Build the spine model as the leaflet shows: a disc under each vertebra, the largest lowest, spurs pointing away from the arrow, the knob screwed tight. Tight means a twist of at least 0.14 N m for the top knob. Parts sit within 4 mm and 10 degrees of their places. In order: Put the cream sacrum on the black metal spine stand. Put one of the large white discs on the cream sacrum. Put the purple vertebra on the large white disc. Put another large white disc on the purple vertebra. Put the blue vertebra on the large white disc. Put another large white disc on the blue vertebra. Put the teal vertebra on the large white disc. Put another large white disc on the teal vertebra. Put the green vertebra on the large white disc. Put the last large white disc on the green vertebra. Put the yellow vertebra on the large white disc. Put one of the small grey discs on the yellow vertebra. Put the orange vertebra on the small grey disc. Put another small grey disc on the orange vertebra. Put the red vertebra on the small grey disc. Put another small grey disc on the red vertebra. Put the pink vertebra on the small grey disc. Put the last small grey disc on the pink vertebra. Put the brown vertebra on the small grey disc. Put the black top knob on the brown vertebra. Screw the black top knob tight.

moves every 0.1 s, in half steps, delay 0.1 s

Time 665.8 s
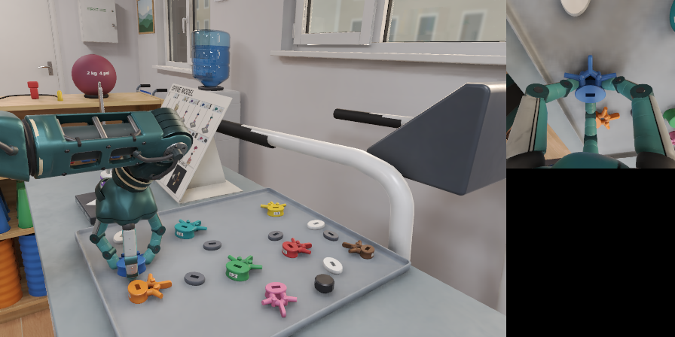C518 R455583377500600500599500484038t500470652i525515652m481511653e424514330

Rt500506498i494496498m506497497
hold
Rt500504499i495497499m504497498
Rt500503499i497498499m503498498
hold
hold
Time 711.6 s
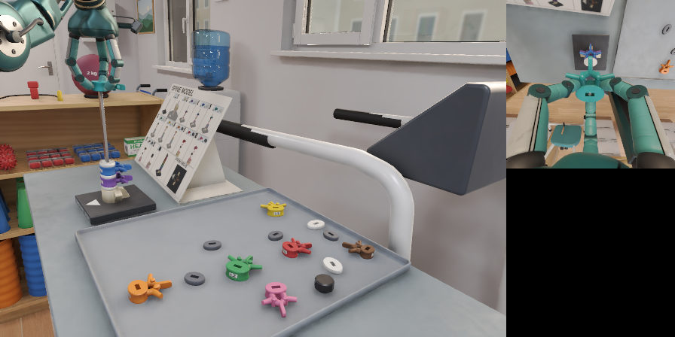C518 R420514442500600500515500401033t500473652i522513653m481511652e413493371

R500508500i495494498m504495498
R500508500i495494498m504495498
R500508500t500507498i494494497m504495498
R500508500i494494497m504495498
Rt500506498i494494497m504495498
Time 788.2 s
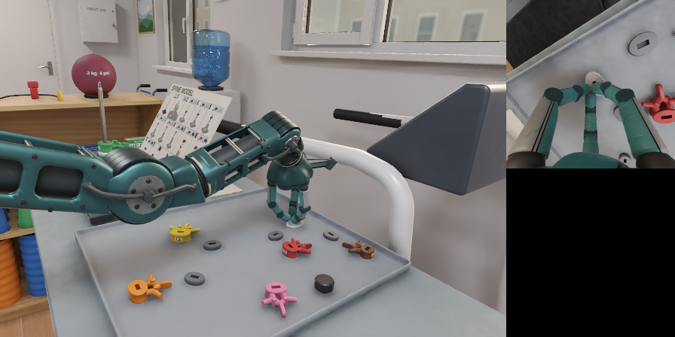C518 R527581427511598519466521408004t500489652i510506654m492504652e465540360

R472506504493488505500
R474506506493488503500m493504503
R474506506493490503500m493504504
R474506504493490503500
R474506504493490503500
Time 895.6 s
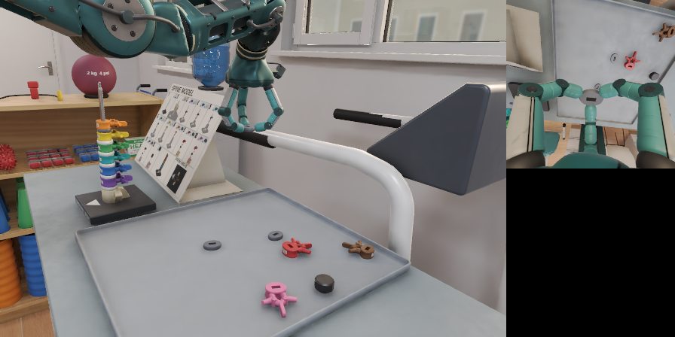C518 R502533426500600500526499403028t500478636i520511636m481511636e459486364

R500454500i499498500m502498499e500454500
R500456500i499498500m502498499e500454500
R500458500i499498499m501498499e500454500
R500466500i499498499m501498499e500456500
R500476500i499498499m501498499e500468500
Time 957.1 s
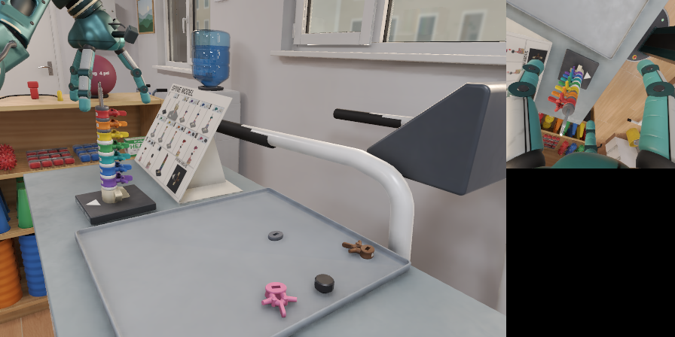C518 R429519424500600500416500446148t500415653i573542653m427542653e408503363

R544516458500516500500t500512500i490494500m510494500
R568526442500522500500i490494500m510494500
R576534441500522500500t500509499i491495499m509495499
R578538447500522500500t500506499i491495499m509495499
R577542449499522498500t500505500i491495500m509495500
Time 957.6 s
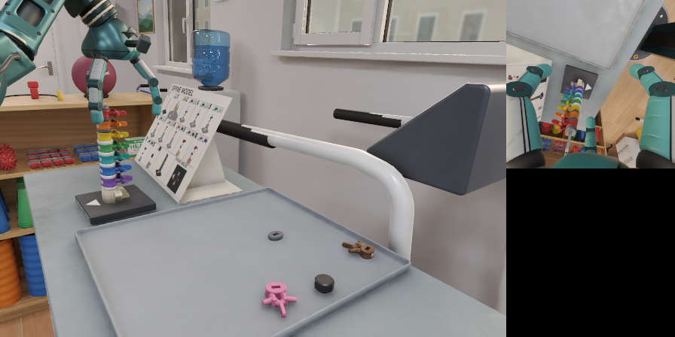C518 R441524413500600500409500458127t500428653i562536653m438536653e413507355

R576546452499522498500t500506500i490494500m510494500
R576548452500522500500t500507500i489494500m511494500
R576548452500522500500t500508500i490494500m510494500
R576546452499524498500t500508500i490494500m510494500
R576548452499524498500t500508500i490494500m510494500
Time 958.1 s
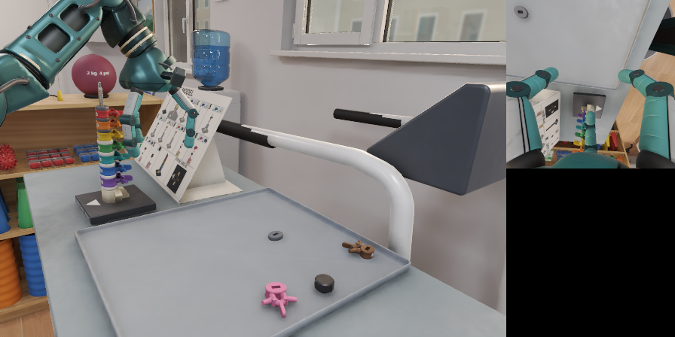C518 R461536400500600500403500478097t500438652i547527652m453527652e419512345

R576548452499522498500t500508500i490494500m510494500
R574548453499522498500t500509500i490494500m510494500
R576548452501524497500t500510500i490494500m510494500
R576548452502522499500t500512500i489494500m510494500
R575548450500522500500t500512500i495497500m504497500
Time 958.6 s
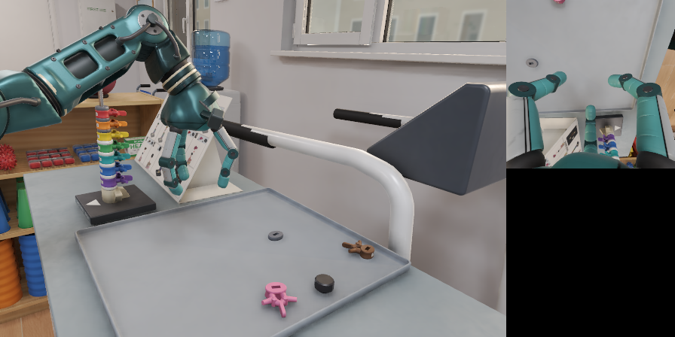C518 R482549388500600500400500499067t500451653i533519653m467519653e425513339

R576546452499522498500t500512500i495497500m504497500
R574548453499522498500t500512500
R574550453499522498500t500506498i490494497m510494497
R572554453499520498500t500501500i499500500m501499500
R567552457501516497500t500503499i497498499m503498499
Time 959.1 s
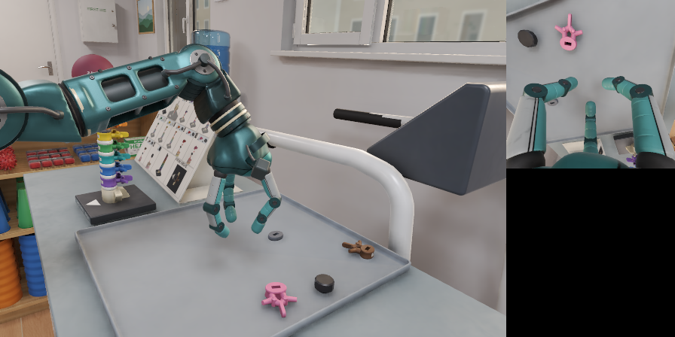C518 R501562374499600499402499519042t500469652i524514652m475514652e434510336

R559550463501514497500t500512497i489494495m511494495
R544540470499510498500t500501501i503502501m498501501
R530526482499506498500t500499502
R516514492t500495502
R505506496i504502501
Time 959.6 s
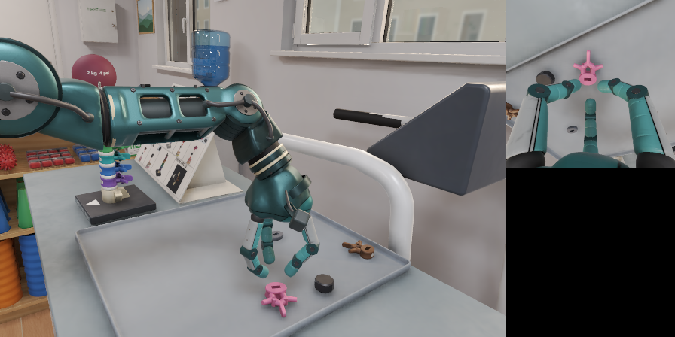C518 R515574366500600500405500530035t500472652i521512651m479512651e443505336

hold
hold
hold
hold
R500502500
R501506502500502500500
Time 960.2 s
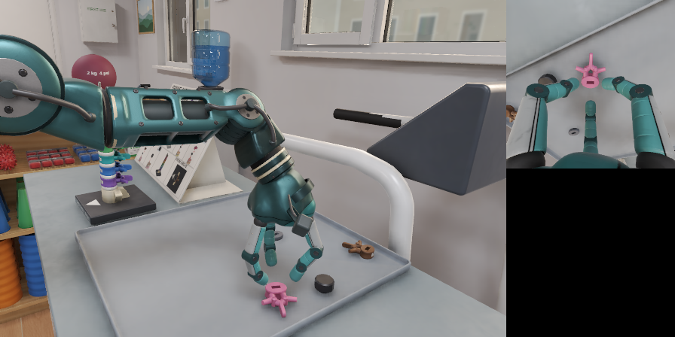C518 R516575365500600500405500530041t500471652i525515652m475514653e444505336

R503508501
R501510502
R500512500
R500512500
R500512500
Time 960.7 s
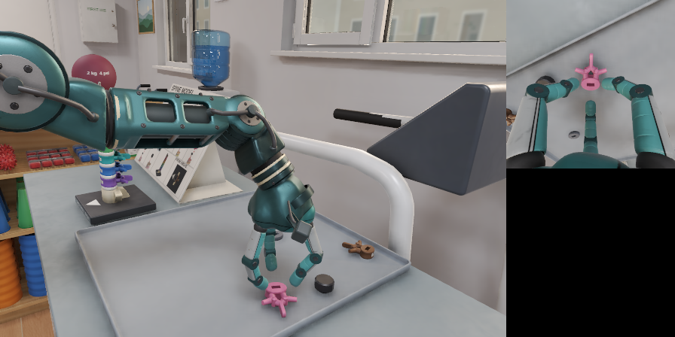C518 R516578365500600500405500531041t500471652i525515652m475514653e445504337

R500512500
R500512500
R500512500
R500512500
R500510500
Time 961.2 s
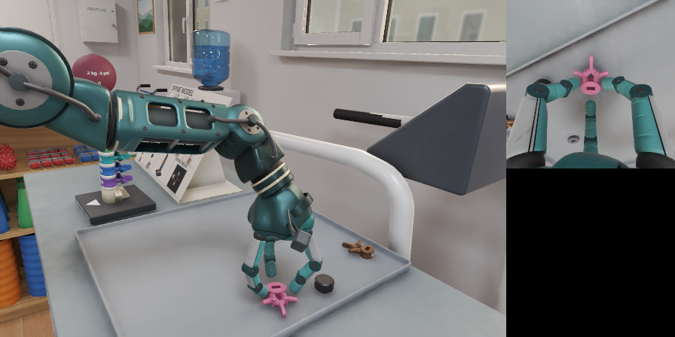C518 R516581365500600499405500531041t500471652i525515652m475514653e446504338

R500510500
R500510500
R501508502
R500506500
hold
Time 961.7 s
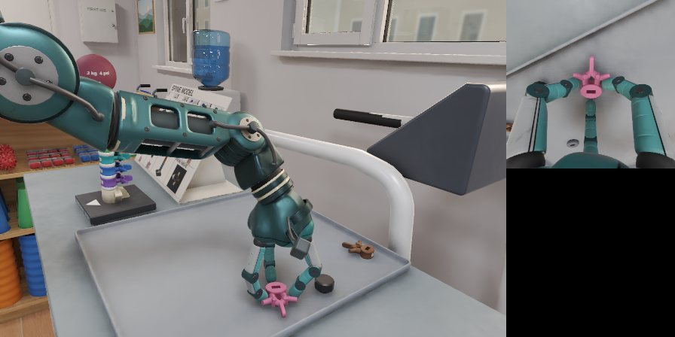C518 R516583366500600500405500531041t500471652i525515652m475514653e447503338

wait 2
Rt500503500i497498500m503498500
Rt500505500i496497500m504497500
hold
Rt500505500i496497500m505497500
Rt500505500i495497500m504497500
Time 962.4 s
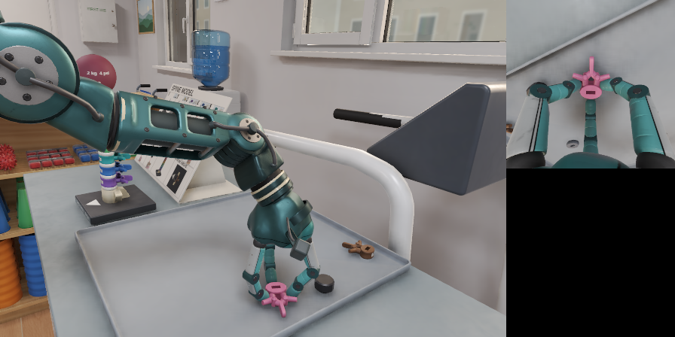C518 R516583365500600500405500531033t500475652i522513653m479512653e447503338

Rt500505500m504497500
Rt500499500i500500499m505497500
Ri500500499m505497500
Rt500504499i496498499m502499499
Rt500507498i492495498m503498498
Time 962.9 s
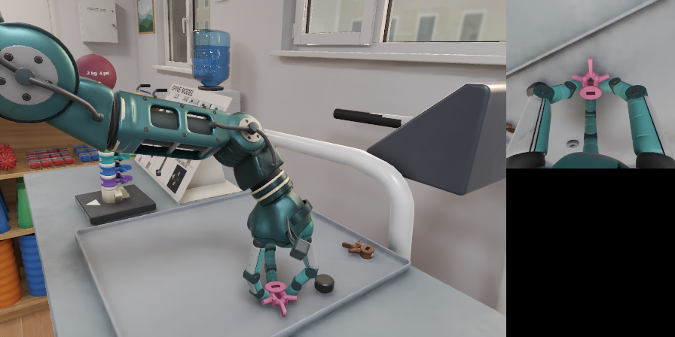C518 R516583365500600500405500531028t500476653i521512653m484509653e447503338

Rm503498497
Rt500505498i493496497m504497497
hold
Rm504498498
hold
hold
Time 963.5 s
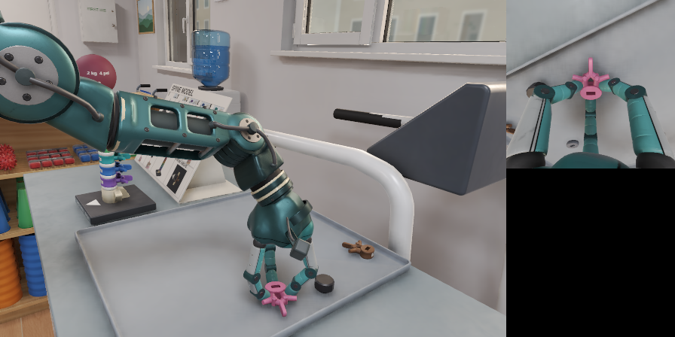C518 R516583365500600499405500531026t500478653i520512653m484509652e447503338

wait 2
R498490501500502500500
R497480503500506500500
R488472507500514500500i493497498m504498499
R477470513500522500500i493498498
R467478519500532500500i493498498m504498499
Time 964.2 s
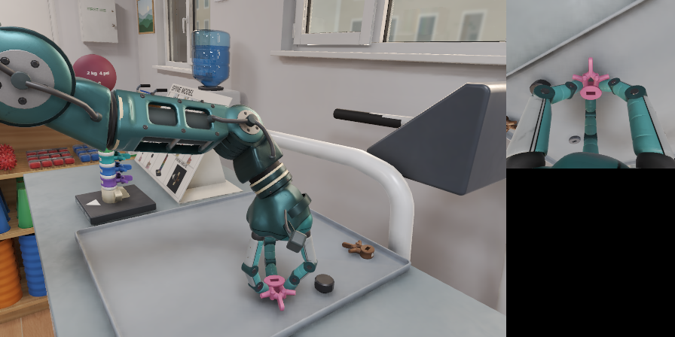C518 R516581366500600500406500534026t500478653i520512653m484509652e445504338

R460488524500538500500i492498497
R457494527500538500500i492498497
R458494529500538500500i492498497m504498498
R458496531501540502500i492498497m504498498
R457498533499540503500i492498497
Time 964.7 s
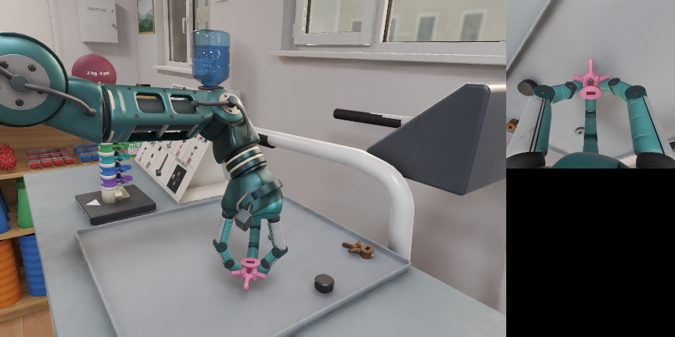C518 R505576372501600500423501564026t500478653i520512653m484509652e441504342

R454498537499540503500i492498497
R453498539500540500500i492498497
R453500539500540500500i492498497
R455500539501538502500i492498497
R457498538501538502500i492498497
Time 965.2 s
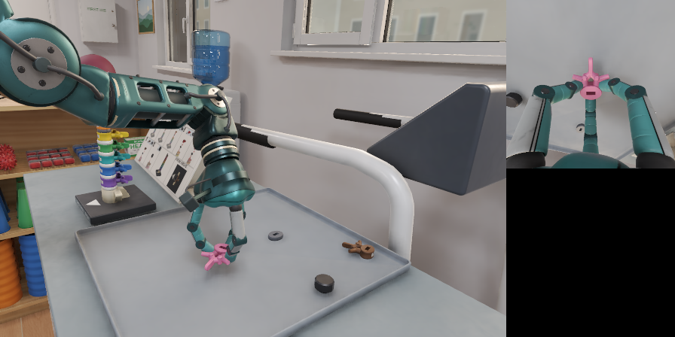C518 R493576382501600500451501587026t500478653i520512653m484509652e440500351

R460498536502540499500i493498497
R462500536504540499500i493498497
R462500536506538500500i493498497
R463500533508538499500i493498498
R467498532508540499500i493498498
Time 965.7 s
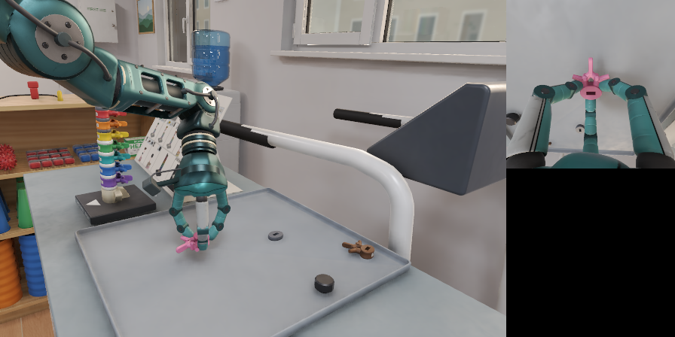C518 R482576392502600502485498599026t500478653i520512653m484509652e441494360

R471498526506540500500i493498498
R475498524506538500500i492498497
R477500524508538499500i492498497
R478500521506538500500i492498497
R482500515507538502500i493498498m503499499
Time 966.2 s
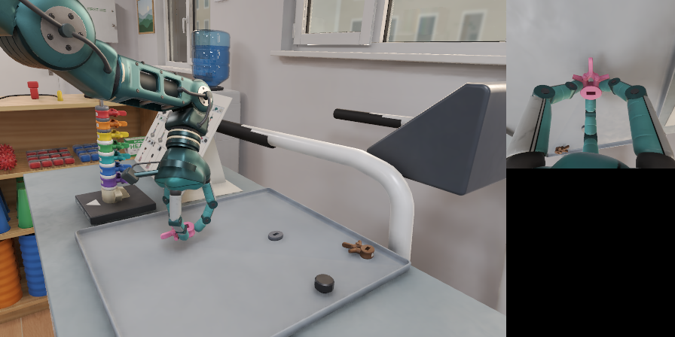C518 R475576399505600508521492597026t500478653i520512653m484509652e440492363

R486500514507540502500i493498498m503499499
R488502509505540502500i493498497m504498498
R492500507503538503500i492498497m504498498
R494500507504538505500i492498497
R496500506504540505500i493498498m504499499
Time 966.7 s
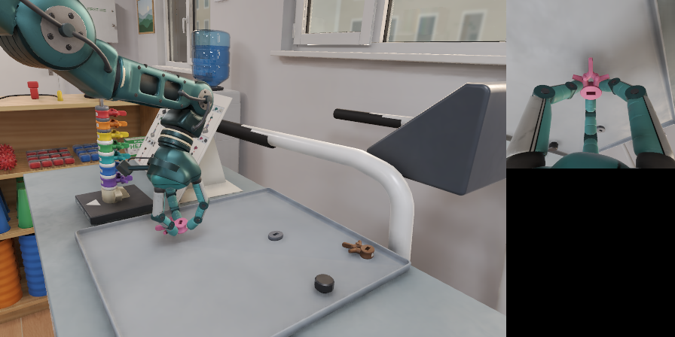C518 R471576403508599510554488583026t500478653i520512653m484509652e440491363

R495500504501540504500i493498498
R495498504501538504500i493498498
R497498503501538504500i492498497m504498498
R497500503501540504500i492498497
R498500505502540506500i492498497
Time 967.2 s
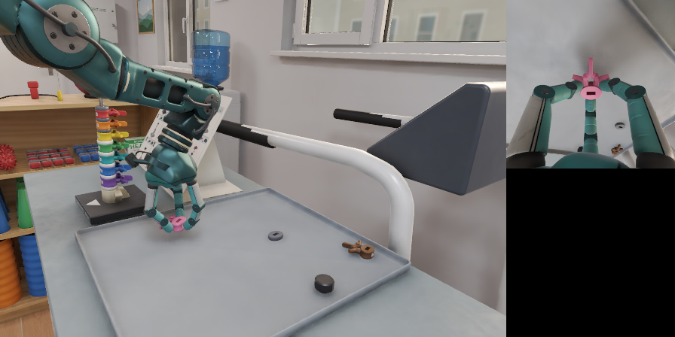C518 R470576404508599509580489559026t500478653i520512653m484509653e442491361

R498500505502538506500i493498497m504499498
R498498507500538506500i493498497
R497498508498538505500i493498498
R497492510498538505500i493498498
R494490513498538507500i493498498
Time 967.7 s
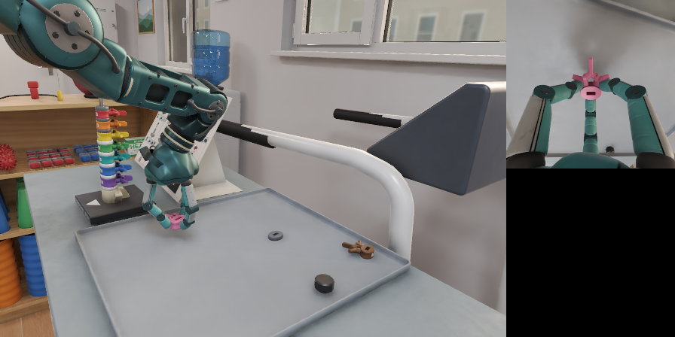C518 R469576406506600506596493526026t500478653i520512653m484509652e444491360

R492484518498538507500i492498498
R491478521497538508500i492498498
R488474524497538508500i492498497
R487470527498540505500i492498497
R483464528497540503500i493498497
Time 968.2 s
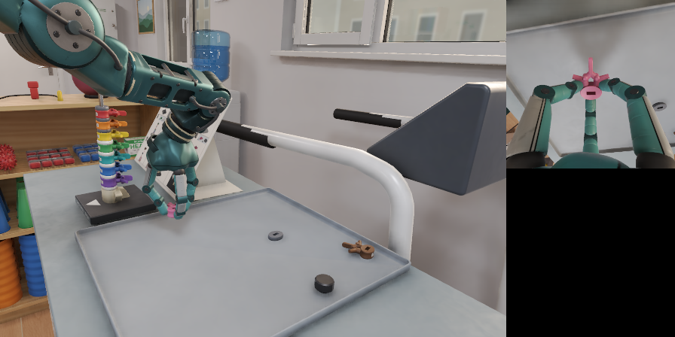C518 R467571410501600502600499492026t500478653i520512653m484509652e444491360

R481458529499540503500i493498497
R479450534500538500500i493498497
R476446537500540500500i493498498
R474438538500540500500i493498498
R472432539500540500500i493498498
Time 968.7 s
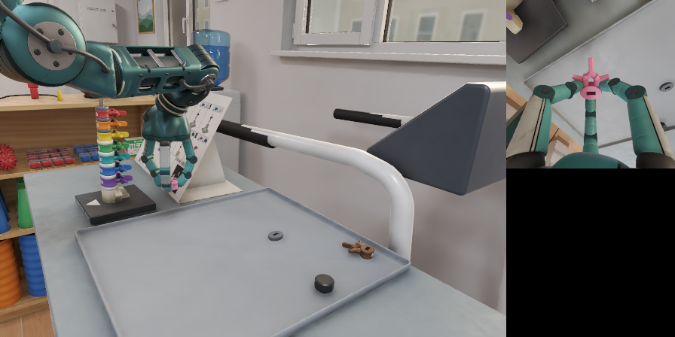C518 R461559419500600500590500456026t500478653i520512653m484509652e438496358

R475424535500540500500i492498497
R475418531500538500500i492498497
R476412526500538500500i492498497
R475410524501536502500i493498498
R475410524501536502500i493498498
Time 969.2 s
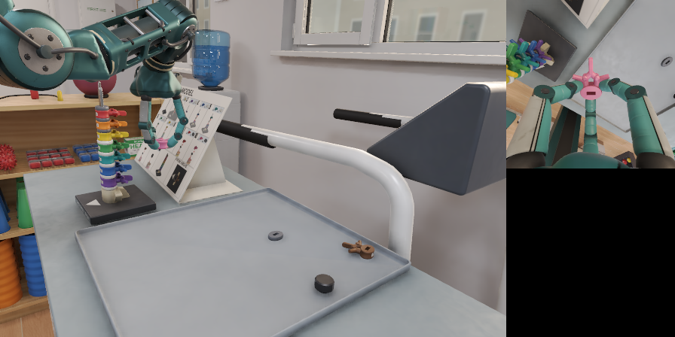C518 R455538428500600500569500428026t500478653i520512653m484509652e433497360

R471410524500534500500i493498498
R464410522500532500500i492498497
R455416517500532500500i492498497
R445422512500530500500i492498497
R434430512498530501500i492498497
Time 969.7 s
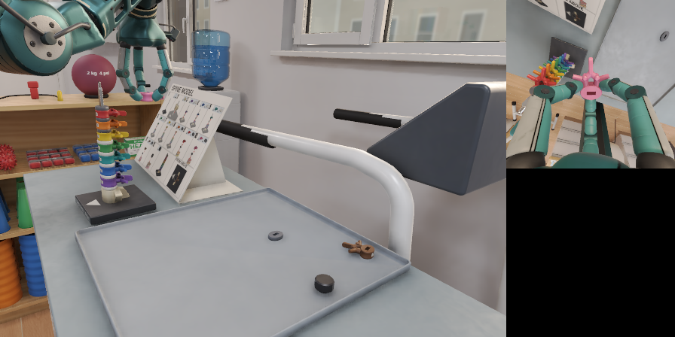C518 R446515434500600501544501410026t500478653i520512653m484509652e429493367

R422452521498530501500i492498497
R415474530500532500500i492498497
R420496532500526500500i492498497
R432508530500518500500i492498497
R455516522i493498498
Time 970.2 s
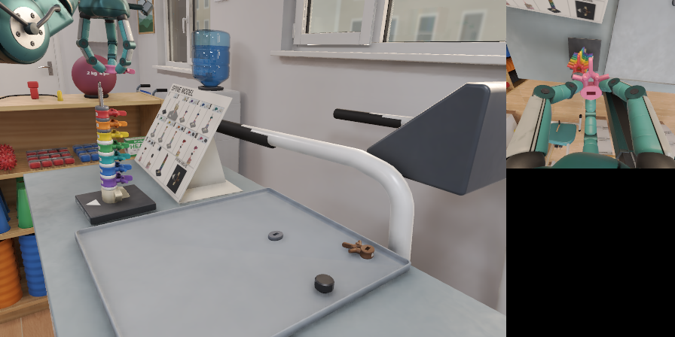C518 R426504440500600501518501402026t500478653i520511653m484509652e418491374

R475516514500504500500i493498498
Ri493498498
R498502501i493498497
Ri493498497
Ri493498497
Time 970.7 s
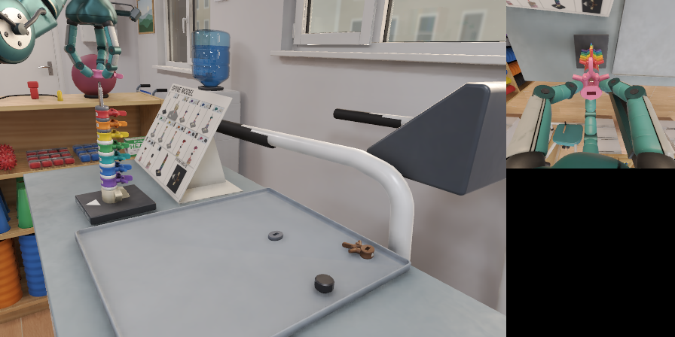C518 R420507443500600500513500401026t500478653i520512653m484509652e413491374

Ri493498498
Ri493498498
Ri493498498
Ri492498497
Ri492498497
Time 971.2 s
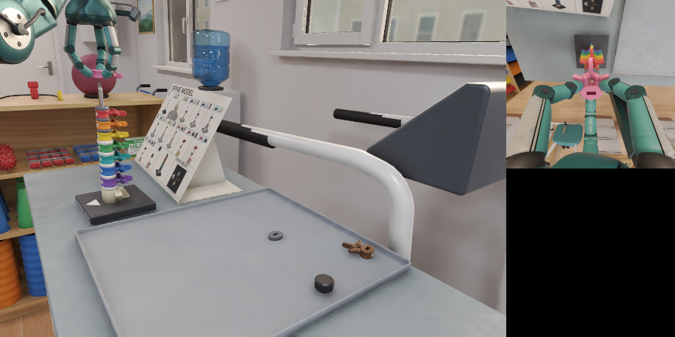C518 R419507443500600501513501401026t500478653i520512653m484509652e413491374

Ri493498497
Ri493498498
R502504499i493498498
R503506497i493498498
R503508497i492498497
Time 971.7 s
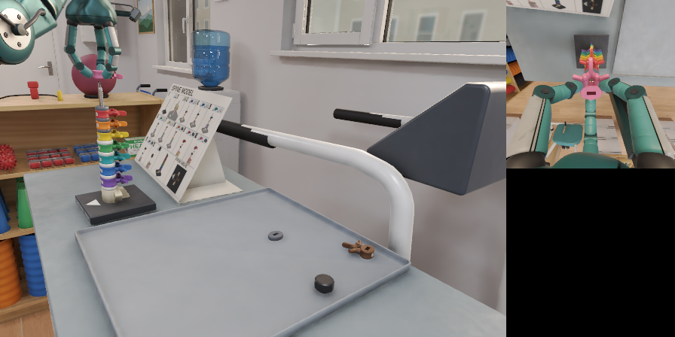C518 R420508443500600501513501401026t500478653i520512653m484509652e413491374

R502506499i492498497
R500506500i493498497
R500504500i493498497
R500504500i493498497
R500504500i493498498
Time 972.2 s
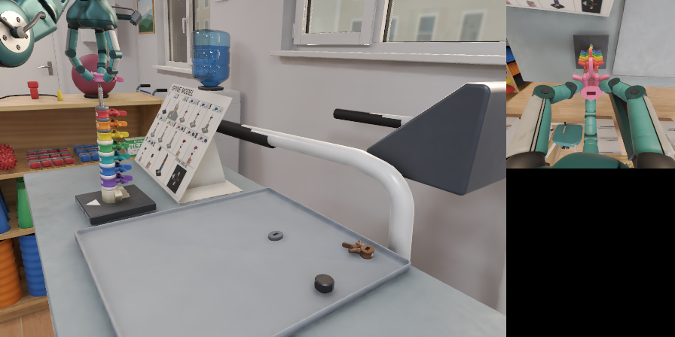C518 R420509443500600501514501401026t500478653i520512653m484509652e413492373

R500504500i493498498
R502504499i493498498
R502504499i493498497
R500504500i493498497
R500504500i493498497
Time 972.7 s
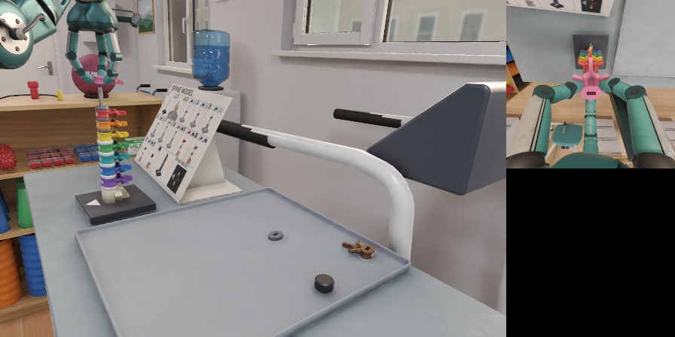C518 R420510443500600500514501401026t500478653i520512653m484509652e413492373

R500506500i493498498
R500506500i493498498
R500506500i493498498
R500506500i493498498
R500506500i493498497
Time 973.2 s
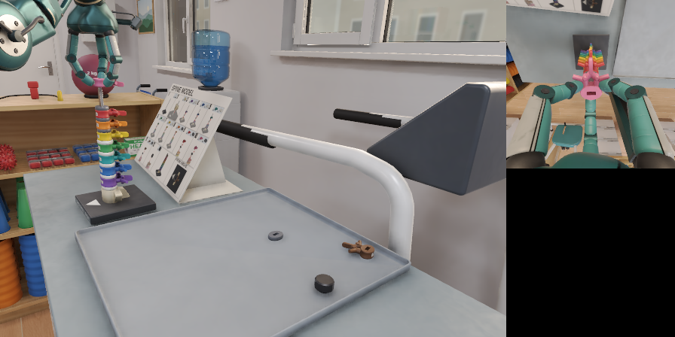C518 R420512443500600501514501401026t500478653i520512653m484509652e413493372

Ri493498497
Ri493498497
Ri493498498
Ri493498498
Ri493498498
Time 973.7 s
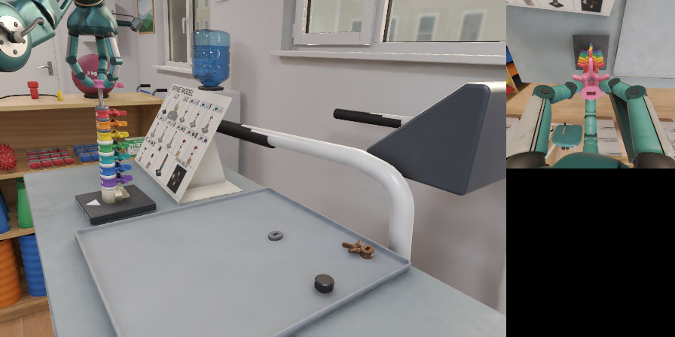C518 R420512443500600501514501401026t500478653i520512653m484509652e413493372

Ri493498498
Ri493498498
Ri493498497
Ri493498497
R500504500i492498497
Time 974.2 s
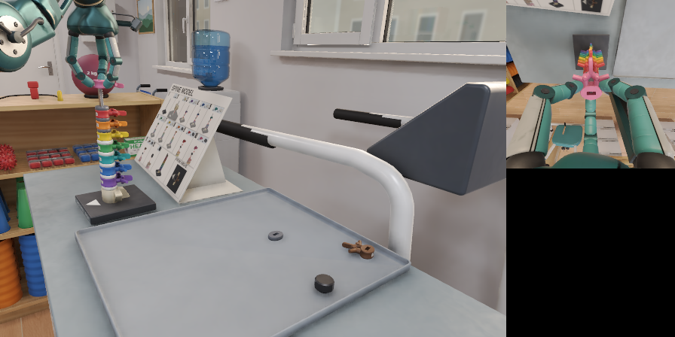C518 R420512443500600501514501401026t500478653i520512653m484509652e413493372

R500508500i493498498
R500510500i493498498
R500508500i493498498
R502508499i492498497
R502508499i492498497m504498499
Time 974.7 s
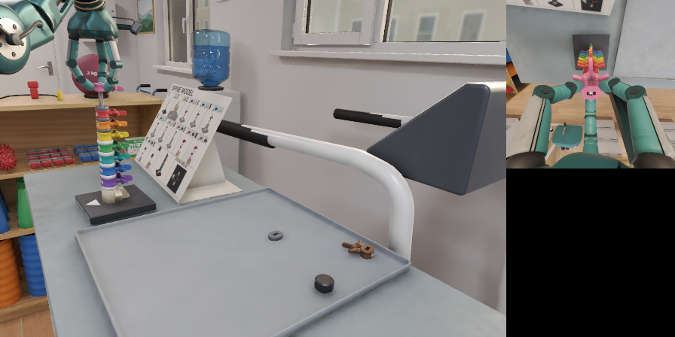C518 R420514443500600501514501401026t500478653i520512653m484509652e413494371

R502508499i492498497m504498499
R500508500i493498498m504498499
R502508499i493498497
R502508499i493498497
Ri492498497m504498498
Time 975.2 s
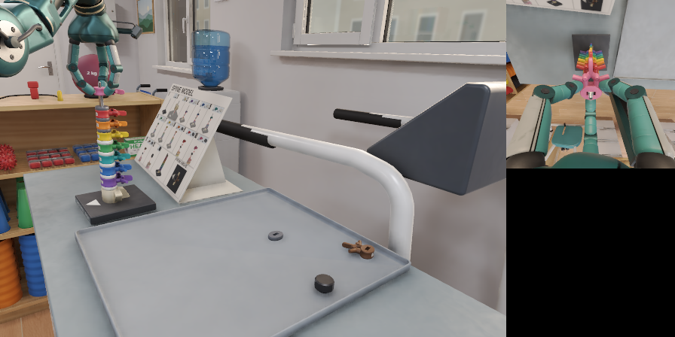C518 R420516443500600501514501401026t500478653i520511653m484509653e413495371

Ri493498497m504498498
Ri493498497m504498498
Ri493498498
Ri493498498
R502504499i493498498
R502506499i493498498
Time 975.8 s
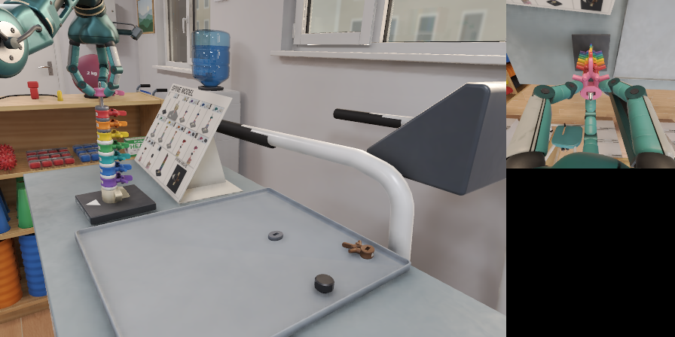C518 R420517443500600501513501401026t500478653i520511653m484509652e413495370

R502512499i493498498
R500518500i493498498
R500520500i493498497
R502518499i493498497
R502514499i493498497
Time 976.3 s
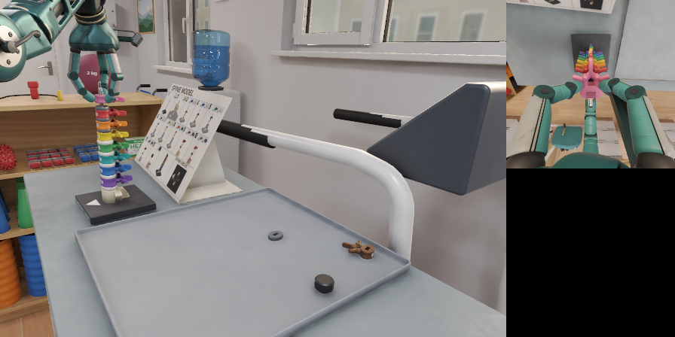C518 R420520443500600500513500401026t500478653i520511653m484509652e412497369

R502510499i493498498m504498499
Ri493498498
Ri493498498
Ri493498497m504498498
Ri493498498
Rt500504499i495499498m503499498
Rt500501500i498500500m501500500
Rt500499500i501500500m499500500
Rt500499500i501501500m499501500
Rt500498500i502501500m498501500
Rt500498500i502501500m498501500
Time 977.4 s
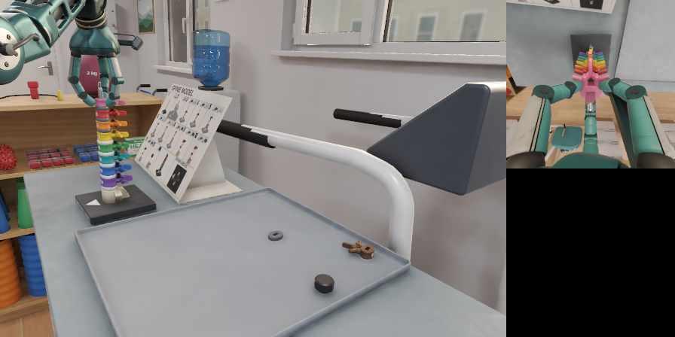C518 R420522443500600501513501401029t500476653i521512653m482510653e412497368

R500500500t500494499i505503500m494504500
Rt500488499i510506500m489506500
Rt500481499i516509499m485509500
Rt500482499i515509499
Rt500486499i513507499m493504500
Rt500494500i508505499
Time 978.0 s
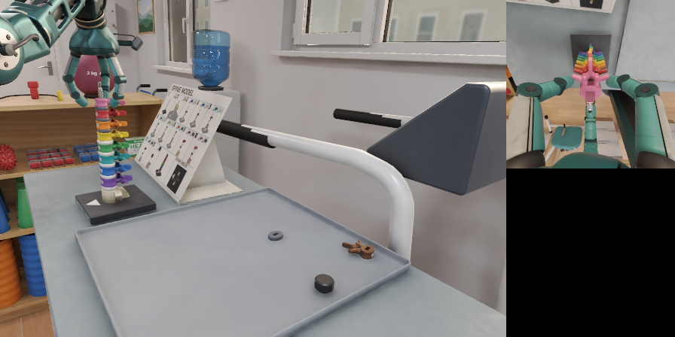C518 R420522442500600501514501401062t500458652i534520652m468518653e412497368

Rt500502501i498499500
Ri497498501
Rt500504501
Rt500505500i496498500
Rt500501500i498499500m501499500
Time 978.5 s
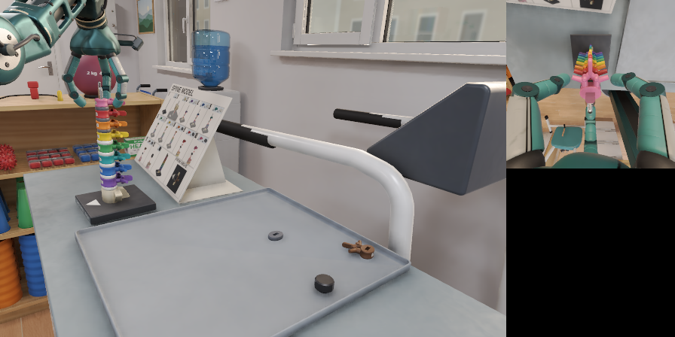C518 R420522443500600501513501401068t500456652i538522652m466520653e412497368

Rt500509498i488493497m511494497
Rt500505499i492495499m509495498
Rt500492503i504502502m495503502
Rt500472505i521512505m476514505
Rt500461502i537521503m460523503
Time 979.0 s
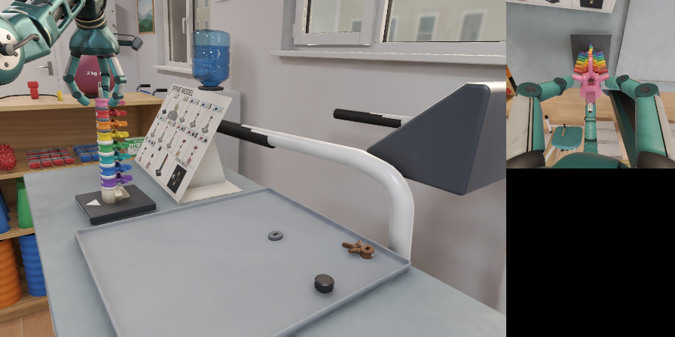C518 R420522442500600501514501401054t500460652i530518652m473516651e412497368

Rt500466497i536521498m462522498
Rt500480496i524514496
Rt500494498
Rt500497499
Rt500499500
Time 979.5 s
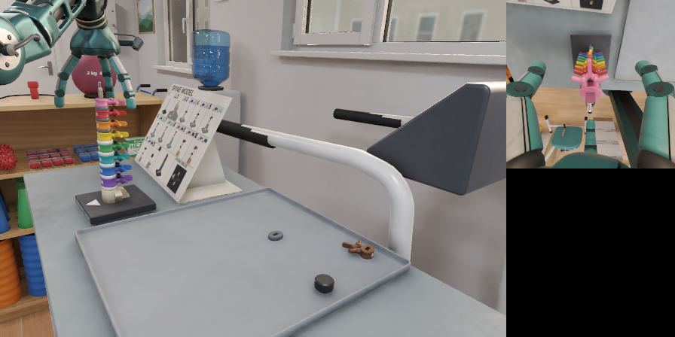C518 R420522443500600501513501401148t500417653i572542653m428542653e412497368

Rt500498500
Rt500499500
R506494498
R515484494
R532470488
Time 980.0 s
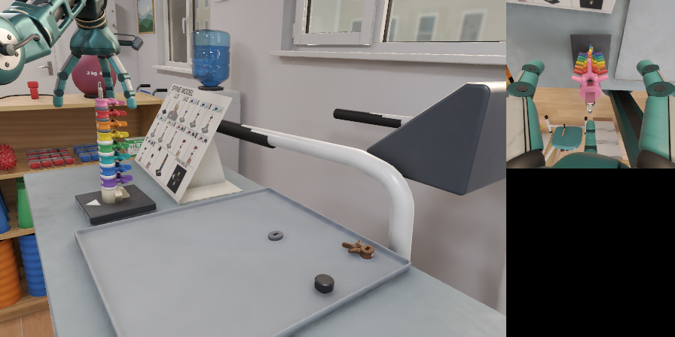C518 R420522442500600500514501401148t500416653i573542653m427542652e412497368

R548458480
R568458472500504500500
R581466465499506498500
R557480474
R522492490498502501500
